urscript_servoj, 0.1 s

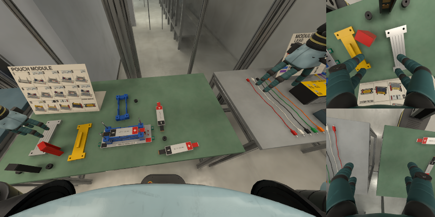R joints 90 73 -65 90 -90 115 92, 449 -439 340, 0 0 -100, -25 97 0, 112, tips 19 -66 131, 19 66 131, -19 66 131, -19 -66 131. L joints 67 101 -80 89 -85 78 70, 334 598 150, 0 -1 -100, 14 99 -1, 68, tips 19 42 131, 19 -42 131, -19 -42 131, -19 42 131. Torso joints 782. Base. Head 0 54. Camera 125 1 622, 58 0 -81, 0 -100 0
servoj([1.5736, 1.2750, -1.1377, 1.5650, -1.5750, 2.0041, 1.6087]) # right
rq_move(0) # right
set_thumb([0.019, -0.066, 0.131]) # right
set_index([0.019, 0.066, 0.131]) # right
set_middle([-0.019, 0.066, 0.131]) # right
set_ring([-0.019, -0.066, 0.131]) # right
servoj([1.1714, 1.7678, -1.4006, 1.5613, -1.4831, 1.3535, 1.2198]) # left
rq_move(99) # left
set_thumb([0.019, 0.042, 0.131]) # left
set_index([0.019, -0.042, 0.131]) # left
set_middle([-0.019, -0.042, 0.131]) # left
set_ring([-0.019, 0.042, 0.131]) # left
set_torso([0.782])
set_base([0.000, 0.000, 0.0000])
set_head([0.0016, 0.9499])

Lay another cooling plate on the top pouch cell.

servoj([1.1430, 1.7151, -1.4241, 1.3705, -1.4553, 1.3139, 1.2194]) # left
rq_move(98) # left
set_thumb([0.019, 0.043, 0.131]) # left
set_index([0.019, -0.043, 0.131]) # left
